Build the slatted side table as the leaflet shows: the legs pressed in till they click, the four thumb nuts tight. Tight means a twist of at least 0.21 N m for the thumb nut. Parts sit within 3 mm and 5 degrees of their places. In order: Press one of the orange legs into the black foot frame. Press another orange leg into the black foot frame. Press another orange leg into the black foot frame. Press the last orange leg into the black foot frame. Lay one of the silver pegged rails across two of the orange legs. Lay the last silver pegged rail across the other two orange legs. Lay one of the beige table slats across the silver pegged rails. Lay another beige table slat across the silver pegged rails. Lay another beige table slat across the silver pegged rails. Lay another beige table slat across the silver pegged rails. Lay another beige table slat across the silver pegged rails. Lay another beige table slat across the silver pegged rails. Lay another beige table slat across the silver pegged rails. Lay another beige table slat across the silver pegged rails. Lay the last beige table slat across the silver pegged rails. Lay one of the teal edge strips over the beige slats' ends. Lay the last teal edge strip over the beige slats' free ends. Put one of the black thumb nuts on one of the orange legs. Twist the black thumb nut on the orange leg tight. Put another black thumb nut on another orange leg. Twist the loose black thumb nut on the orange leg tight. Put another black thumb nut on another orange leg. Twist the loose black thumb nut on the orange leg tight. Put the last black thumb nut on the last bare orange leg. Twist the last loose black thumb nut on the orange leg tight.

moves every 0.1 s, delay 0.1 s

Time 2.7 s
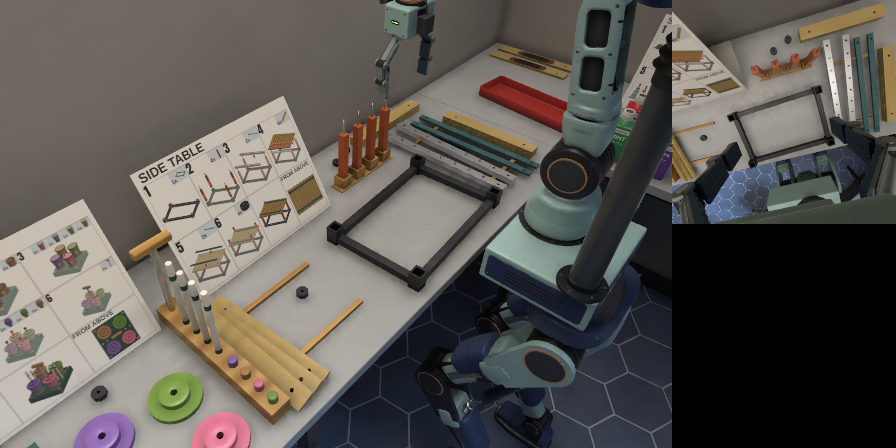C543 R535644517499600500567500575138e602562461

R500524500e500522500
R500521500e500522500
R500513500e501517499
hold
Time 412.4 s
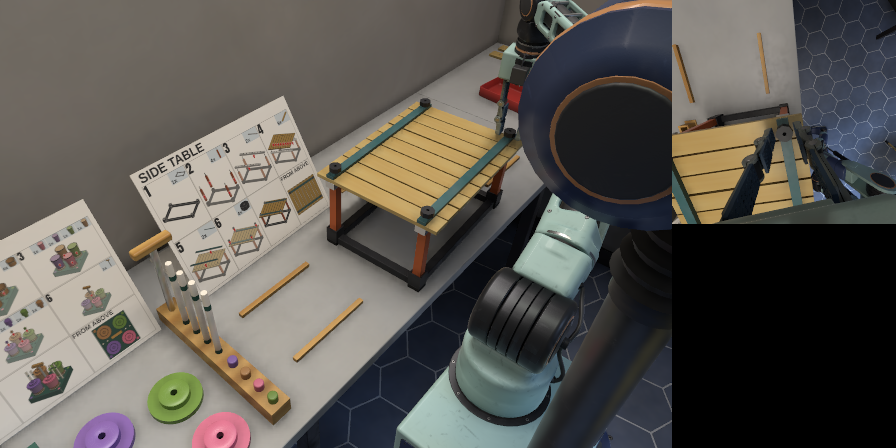C543 R599666512500600500588500453034e607606424

R500500501500447500500
R500500500500447499500e502506501
R500500500500448499500
R500501500500446500500
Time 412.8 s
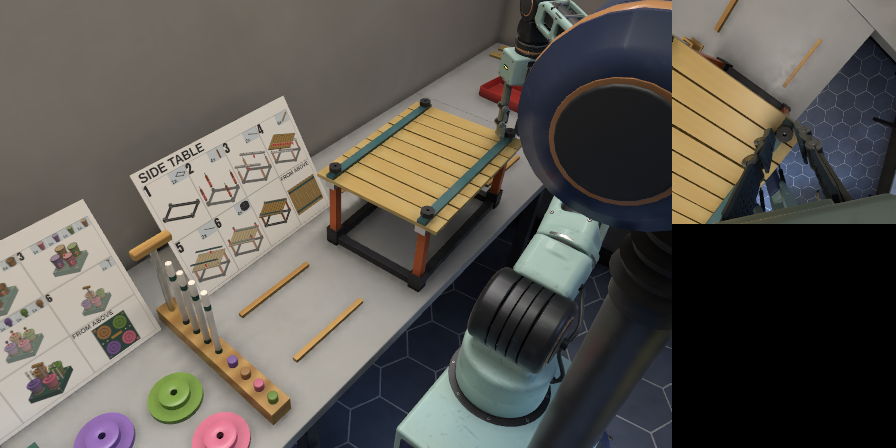C543 R599666512500600500595500530034e608609425

R500499500500446500500e502505501
R501500500500446499500
R500500500500448499500
R500500500500447500500e502506502
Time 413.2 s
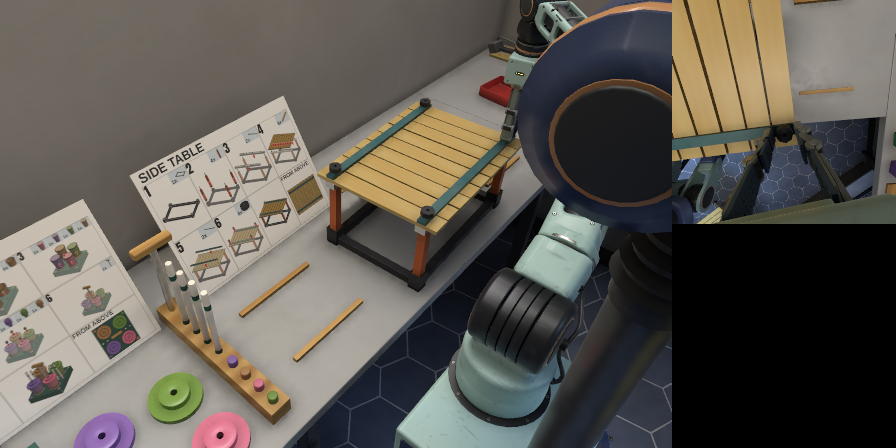C543 R599666512500600500535500594034e609611425

R500500500500448500500
R500501500500448500500
R499500500500446499500e501505502
R500500500500446499500
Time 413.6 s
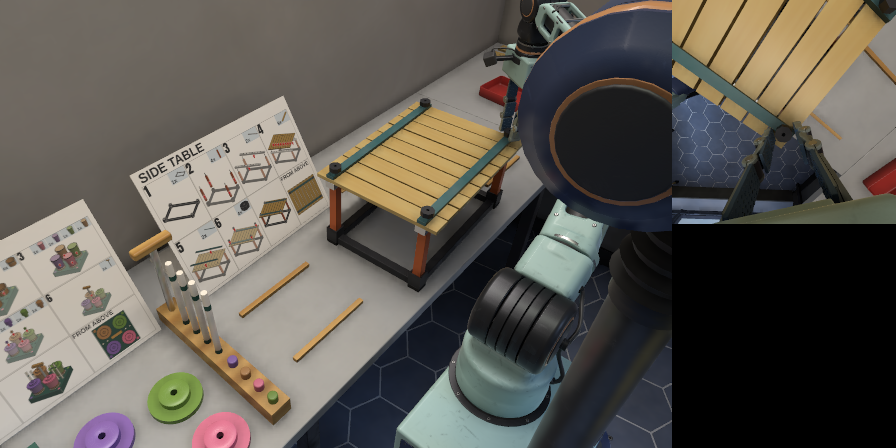C543 R599666512500600500468500595034e610612425

R500500500500448500500
R500499500500449500500e501504502
R500499500500457500500
R500501501500470500500
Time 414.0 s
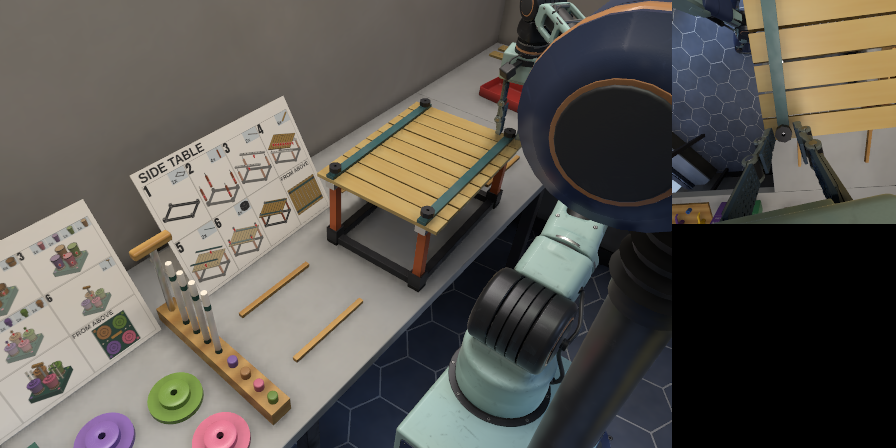C543 R599666512500600500410500543034e610614426

R500501500500484499500
R500500500
hold
R500500500500501500466
